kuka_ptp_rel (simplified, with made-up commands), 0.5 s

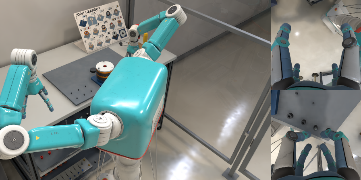R joints 52 138 -81 132 -73 55 -42, 186 -539 955, 0 0 -100, -71 -71 0, 33, tips 0 -24 123, 23 0 123, 0 23 123, -24 0 123. L joints 97 76 -46 116 -54 114 -16, 321 270 1203, 0 0 -100, 0 -100 0, 126, tips 0 73 123, 73 0 123, 0 -73 123, -73 0 123. Torso joints 435. Base. Camera -266 888 1947, 21 -74 -64, -94 -33 6

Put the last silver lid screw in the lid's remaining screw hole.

R: PTP_REL {A1 -1.34, A2 -5.35, A3 -5.42, A4 -0.59, A5 -7.33, A6 -5.86, A7 4.64}
R: GRIP(33.9)
L: PTP_REL {A1 -0.07, A2 0.03, A3 -0.01, A4 0.05, A5 -0.04, A6 -0.05, A7 -0.03}
